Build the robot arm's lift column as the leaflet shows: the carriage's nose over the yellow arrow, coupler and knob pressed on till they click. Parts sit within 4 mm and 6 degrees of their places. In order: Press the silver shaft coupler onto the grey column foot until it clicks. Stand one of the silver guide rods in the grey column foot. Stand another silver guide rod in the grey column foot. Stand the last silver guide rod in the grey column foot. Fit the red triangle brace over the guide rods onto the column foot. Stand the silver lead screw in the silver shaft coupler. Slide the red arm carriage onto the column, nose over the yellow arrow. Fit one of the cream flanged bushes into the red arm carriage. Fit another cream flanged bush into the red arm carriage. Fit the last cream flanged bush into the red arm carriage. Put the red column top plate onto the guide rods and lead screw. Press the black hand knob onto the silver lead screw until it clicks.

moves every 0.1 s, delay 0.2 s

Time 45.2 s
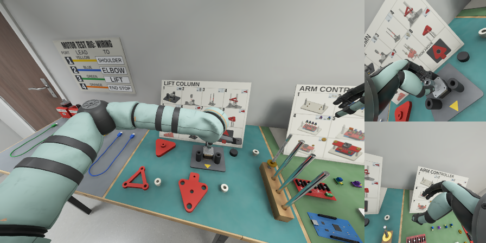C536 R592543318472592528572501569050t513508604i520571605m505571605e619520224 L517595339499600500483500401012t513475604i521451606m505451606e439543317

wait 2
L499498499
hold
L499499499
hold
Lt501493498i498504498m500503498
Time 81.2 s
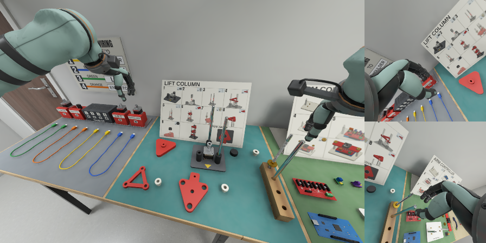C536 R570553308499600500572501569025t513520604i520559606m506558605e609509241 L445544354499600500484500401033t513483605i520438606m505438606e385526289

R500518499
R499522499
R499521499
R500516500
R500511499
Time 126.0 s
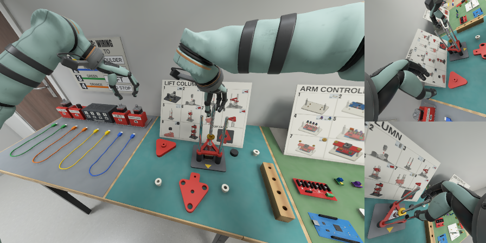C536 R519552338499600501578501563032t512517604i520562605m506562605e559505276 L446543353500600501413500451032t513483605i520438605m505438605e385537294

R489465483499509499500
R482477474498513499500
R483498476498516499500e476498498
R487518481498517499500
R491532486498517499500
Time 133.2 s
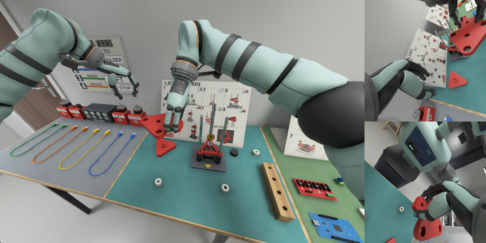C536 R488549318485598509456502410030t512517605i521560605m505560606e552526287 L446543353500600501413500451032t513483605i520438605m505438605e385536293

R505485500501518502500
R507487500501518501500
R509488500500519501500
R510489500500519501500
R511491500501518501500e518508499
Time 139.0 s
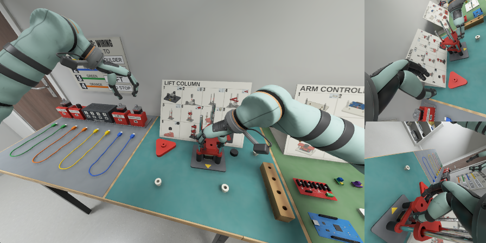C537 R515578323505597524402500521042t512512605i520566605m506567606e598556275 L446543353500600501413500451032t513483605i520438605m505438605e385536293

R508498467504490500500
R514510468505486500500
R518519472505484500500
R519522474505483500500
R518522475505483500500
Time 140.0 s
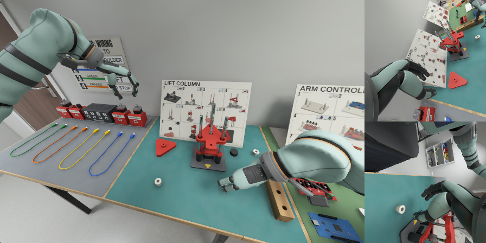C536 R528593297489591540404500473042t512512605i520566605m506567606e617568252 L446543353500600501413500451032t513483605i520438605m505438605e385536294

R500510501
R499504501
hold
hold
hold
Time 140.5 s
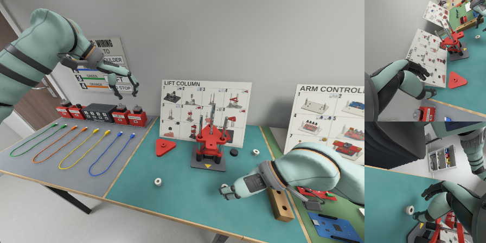C536 R529599297488591540405500470042t512512605i520566605m506567606e617570251 L446543353500600501413500451032t513483605i520438605m505438605e385536293

hold
hold
R500498500
hold
R500499499
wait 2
R499507503t500502500i499499500m500499500
R498516507500499500500t501509499i499496500m500495499
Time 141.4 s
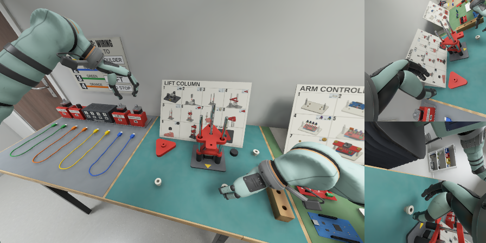C536 R529599297488591540405500470042t512512605i520566605m506567606e617570251 L446543353500600501413500451032t513483605i520438605m505438605e385536293

R497520509t500503500i500499500m500498500
R498521510t500510498i500495499m500495499
R499516507t500498500i500499500m500500501
R499509503t500497500m500501500
R499503501500500500500i500502500m500501500
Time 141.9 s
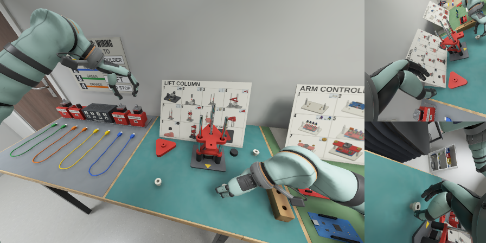C536 R528609302487591539405500469030t513520604i520562605m506562605e614576253 L446543353500600501413500451032t513483605i520438605m505438605e385536293

Ri500501500
hold
hold
Rt500505500i500495500m500495500
hold
Rt500505500i500495500m500495500
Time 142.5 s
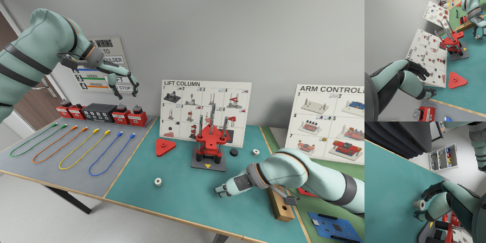C536 R527610303487591539405500469034t513516604i520563605m506562605e614577253 L446543353500600501413500451032t513483605i520438605m505438605e385536293

Rt500504500i500495500m500495500
Rt500504500i500495500m500495500
Rt500504500i500495500m500495500
Rt500502500i500495500m500495500
Ri500499500m500499500
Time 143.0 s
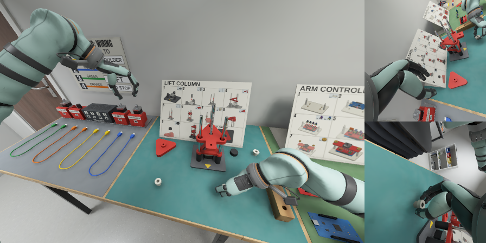C536 R527610303487591539405500469020t513522605i520555605m506555605e614577253 L446543353500600501413500451032t513483605i520438605m505438605e385536293

Rt500507498i500498499m500498499
Rt501509497m500498498
Ri499497499
Rt500508498i499495499m500495498
Ri499494499
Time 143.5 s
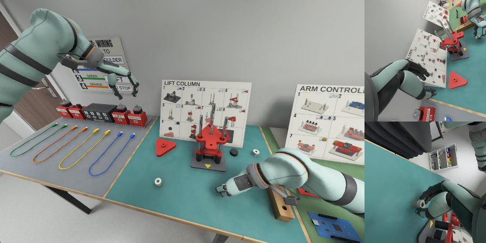C536 R527610303487591539405500469018t513524604i520555605m506555605e614577253 L446543353500600501413500451032t513483605i520438605m505438605e385536293

hold
hold
R501488499
R501476500500499500500
R500465503500495500500
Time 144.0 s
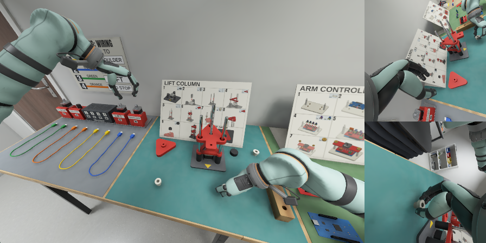C536 R527608303487591539405500469018t513523604i520554606m506553605e614576253 L446543353500600501413500451032t513483605i520438605m505438605e385536293

R500456506500490500500
R500451509500486500500
R500449511500483500500
R500447512500482500500
R501447512500483500500
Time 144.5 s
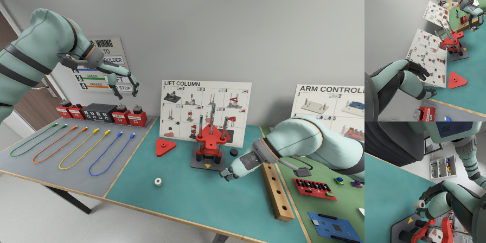C536 R527585307479591536414500450018t513523604i520553606m506553605e611563262 L446543353500600501413500451032t513483605i520438605m505438605e385536293

R501448512500483500500
R501449513500482500500t501509498m499496499
R501450515500482500500
R501452518501483500500
R501461525501484500500
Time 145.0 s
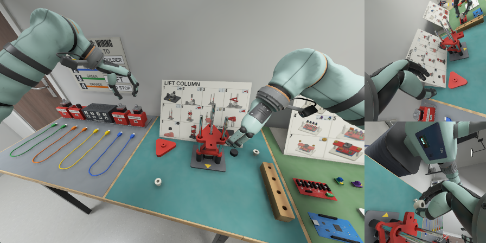C536 R528556314468591526436499423017t513523604i520553606m505553605e599543274 L446543353500600501413500451032t513483605i520438605m505438605e385536293

R501473530501487499500
R501489528501491499500
R501503523501495499500
R501509513
R502509504
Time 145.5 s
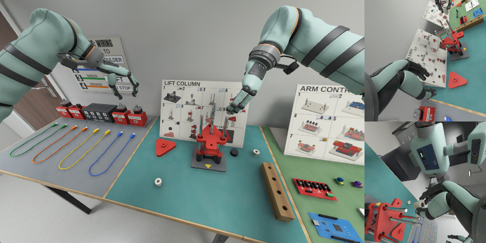C537 R528545329462591518455499411017t513523604i520553606m505553605e581528281 L446543353500600501413500451032t513483605i520438605m505438605e385536293

R502506500
hold
hold
hold
hold
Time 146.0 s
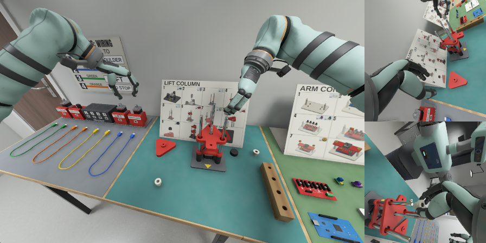C536 R528548330463591519455500411017t513523604i520553606m505553605e580529282 L446543353500600501413500451032t513483605i520438605m505438605e385536293

hold
R502500497
hold
R501499497
hold
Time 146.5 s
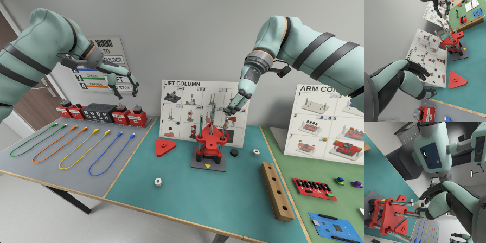C537 R528548330463591519455500411017t513523604i520553606m505553605e581530282 L446543353500600501413500451032t513483605i520438605m505438605e385536293

hold
R502503497
R503507496
R502509497
R500511498
R499516499
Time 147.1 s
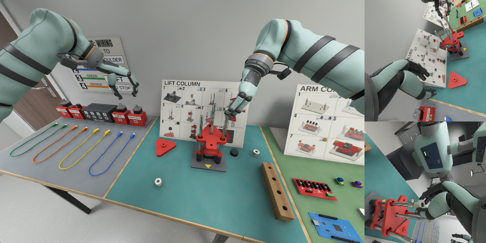C536 R529550330463591519454500411017t513523604i520553606m505553605e583532282 L446543353500600501413500451032t513483605i520438605m505438605e385536293

R499521499
R500527498
R501530498
R501527498
R501522498
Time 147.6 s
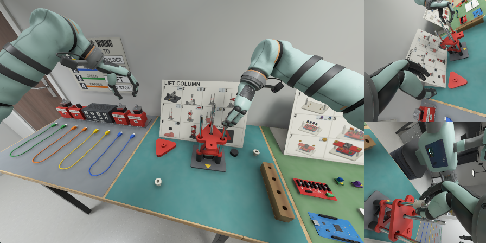C536 R528563330464591519454500411017t513523604i520553606m505554605e586540282 L446543353500600501413500451032t513483605i520438605m505438605e385536293

R501514498
R500508498
R500503498
hold
hold
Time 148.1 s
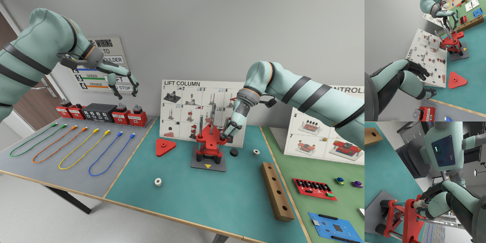C537 R528572330463591519454500411016t513524604i520552605m505553605e587545282 L446543353500600501413500451032t513483605i520438605m505438605e385536293

hold
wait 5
R500501498
R500503498
R501504498
R501504498m500496499
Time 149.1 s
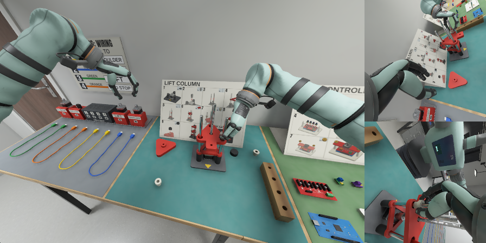C537 R528573330463591519454500411014t513525604i520552605m505552605e587545282 L446543353500600501413500451032t513483605i520438605m505438605e385536293

R501503498t500506499
Rt500506499
hold
hold
Rt500506499m500497499
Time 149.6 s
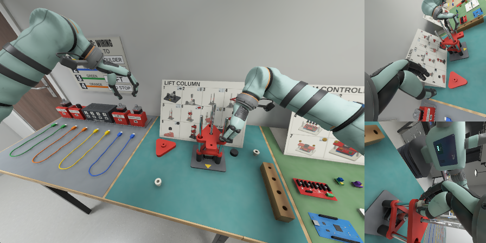C537 R528575330463591519455500411013t513525604i520551605m505552605e588546282 L446543353500600501413500451032t513483605i520438605m505438605e385536293

Rt500503499i500499499m500499499
Rt500501500i500500499m500500499
Rt500500499i500501500m500501500
Rt500500499i500501501m500501500
Rt500499499i500502500m500501499
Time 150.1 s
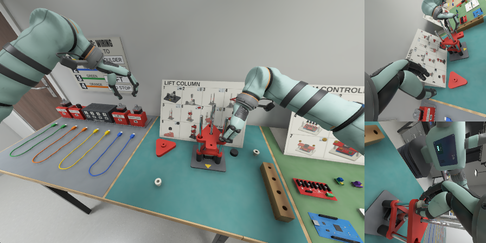C537 R528575330463591519455500411019t513522605i520553605m505554605e588546282 L446543353500600501413500451032t513483605i520438605m505438605e385536293

Rt501497500i499505500m500505500
Rt501491500i500511499m500510499
Rt500493500i500509500m500508500
Rt500496500i500505500
hold
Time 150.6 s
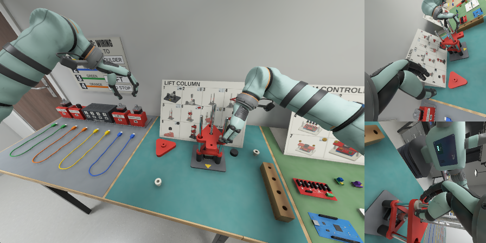C536 R528575330463591519455500411035t513515604i520563605m505563605e588546282 L446543353500600501413500451032t513483605i520438605m505438605e385536293

hold
Rm501500500
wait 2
R507493495
R515487491
R525486489500504500500
R533489490500508500500
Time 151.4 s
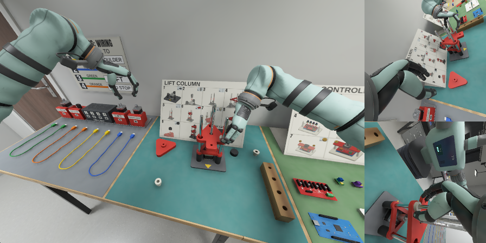C537 R531572328464591519454501411037t513515604i520564605m506564605e591545280 L446543353500600501413500451032t513483605i520438605m505438605e385536293

R534501495500512501500
R531514500499515501500
R530520503499517500500
R529520504500518500500
R529519503500518500500e517517483
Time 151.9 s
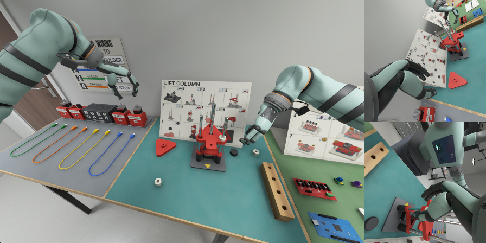C536 R548576327469591527434500425037t513515604i520564605m506564605e604549270 L446543353500600501413500451032t513483605i520438605m505438605e385536293

R529518502500517500500e515516483
R529519503500517499500e513514483
R528519504500517499500
R527519503500517500500
R525518503501515500500
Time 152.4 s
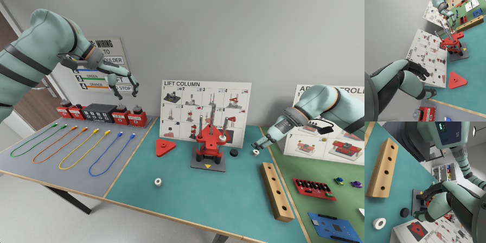C536 R565588331480591536413500451037t513515604i520564605m506564605e613557260 L446543353500600501413500451032t513483605i520438605m505438605e385536293

R518519505501511500500
R510519506500508500500
R504514505
R500508503
R499503501
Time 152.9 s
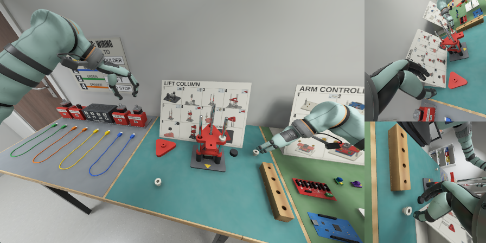C536 R573598334487591539405500469037t513515604i520564605m506564605e615563256 L446543353500600501413500451032t513483605i520438605m505438605e385536293

hold
R500498498
hold
hold
hold
hold
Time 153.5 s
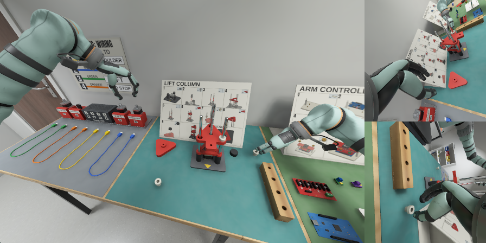C536 R573599334487591539405500469037t513515604i520564605m506564605e615563256 L446543353500600501413500451032t513483605i520438605m505438605e385536293

R499498499
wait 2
R498507503500501500500
R497515507
R497519509
R497520510
R497516507
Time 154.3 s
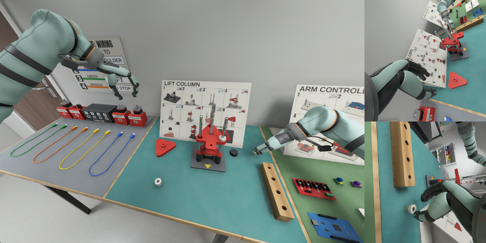C536 R572604337487591539405500469037t513515604i520564605m506564605e613566259 L446543353500600501413500451032t513483605i520438605m505438605e385536293

R498509503
R500503500
hold
hold
hold
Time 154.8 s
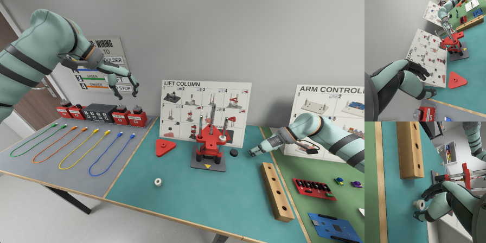C536 R572611340487591539405500469037t513515604i520564605m506564605e611569261 L446543353500600501413500451032t513483605i520438605m505438605e385536293

Rt500505500i500496500m500495500
hold
Ri500496500m500495500
Rt500504500i500496500m500495500
Ri500496500m500495500
Rt499503500i500496500m500495500
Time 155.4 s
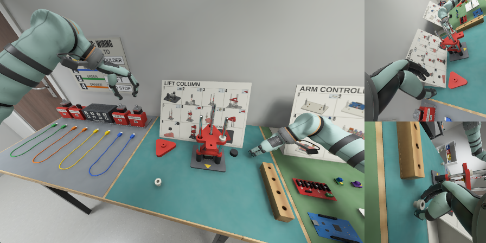C536 R572611340487591539405500469027t513519604i520559605m506558605e611569261 L446543353500600501413500451032t513483605i520438605m505438605e385536293

Rt499504500i500496500m500495500
Rt500501500i500496500m499500500
Rt500499500i500496500m500501500
Rt500503499i500501500m500498499
Rt501508499i500499500m500495499
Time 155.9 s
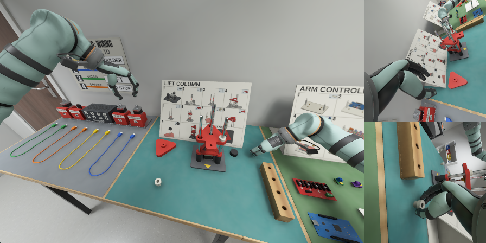C536 R572610340487591539405500469020t513521605i520554605m505554606e611569261 L446543353500600501413500451032t513483605i520438605m505438605e385536293

hold
Rt500506499i500497499
R499493499
R499484499
R495473497500501500500t500507498
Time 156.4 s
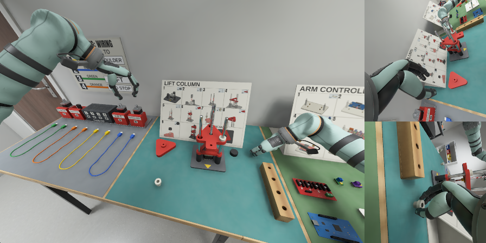C536 R572610340487591539405500469019t513522605i520554605m506554606e611568261 L446543353500600501413500451032t513483605i520438605m505438605e385536293

R488462495500502500500
R481456494500502500500
R475454494500503500500
R473454494500504500500m500495498
R473455493500503500500t501508498i499497499
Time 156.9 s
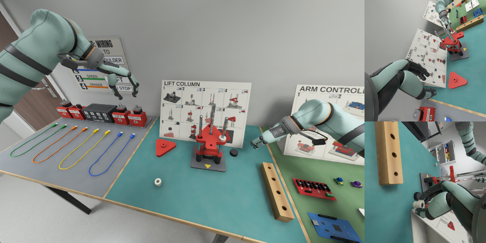C536 R565592338489591540404500472019t513522604i520554605m506554606e612560261 L446543353500600501413500451032t513483605i520438605m505438605e385536293

R473455493500503501500
R473454493500503501500
R472454492500503500500
R472455492500503500500t500508498
R472454492500503501500
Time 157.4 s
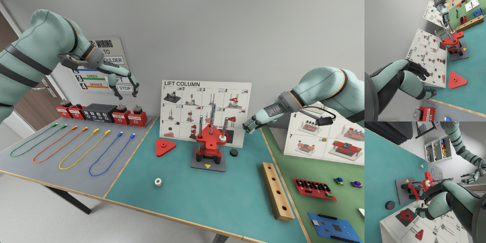C536 R550567335492591540402501479018t513523604i520554605m506553606e609548265 L446543353500600501413500451032t513483605i520438605m505438605e385536293

R472454493501504501500
R472456493501504500500
R469457493500503500500
R464464495500504501500
R458475497500505501500
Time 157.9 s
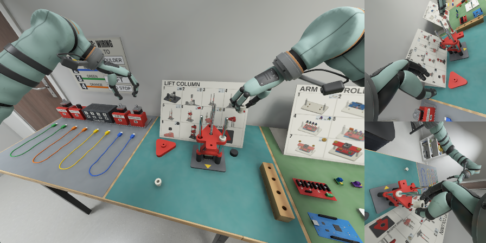C536 R534543332495591541401501486018t513523604i520553605m506553606e599534272 L446543353500600501413500451032t513483605i520438605m505438605e385536293

R458493500500505501500
R463513504501504500500
R471525505501502500500
R481526503501501501500
R490521501501501501500
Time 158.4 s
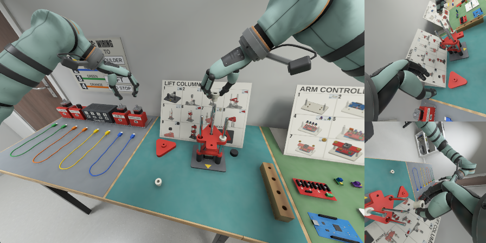C536 R512539333499591541400501494018t513523604i520553605m506553606e587532280 L446544353500600501413500451032t513483605i520438605m505438605e385536293

R496514499
R500507498
hold
hold
hold
